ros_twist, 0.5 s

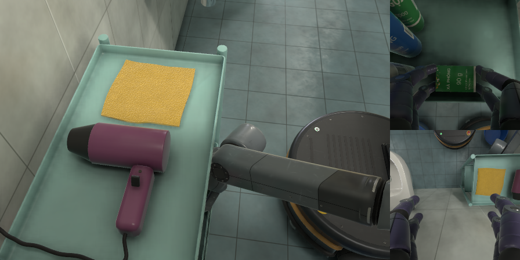R 731 -10 1100, 0 0 -100, 0 100 0, 151, tips 22 -87 176, 22 87 176, -22 87 176, -22 -87 176. L 611 267 487, 43 0 -90, 0 -100 0, 80, tips 22 52 176, 22 -48 176, -22 -48 176, -22 51 176. Camera 538 698 1356, 9 -58 -81, -99 -15 -1

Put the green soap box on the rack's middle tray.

right_twist: {linear: {x: 0.000, y: 0.000, z: 0.000}, angular: {x: 0.00, y: 0.00, z: 0.00}}
right_gripper: {position: 0.151}
right_thumb: {thumb_x: 0.000, thumb_y: 0.000, thumb_z: 0.000}
right_index: {index_x: 0.000, index_y: 0.000, index_z: 0.000}
right_middle: {middle_x: 0.000, middle_y: 0.000, middle_z: 0.000}
right_ring: {ring_x: 0.000, ring_y: 0.000, ring_z: 0.000}
left_twist: {linear: {x: 0.002, y: 0.001, z: -0.010}, angular: {x: 0.00, y: 0.01, z: 0.00}}
left_gripper: {position: 0.082}
left_thumb: {thumb_x: 0.000, thumb_y: 0.018, thumb_z: 0.001}
left_index: {index_x: 0.000, index_y: -0.033, index_z: 0.004}
left_middle: {middle_x: 0.000, middle_y: -0.031, middle_z: 0.002}
left_ring: {ring_x: 0.000, ring_y: 0.040, ring_z: 0.004}
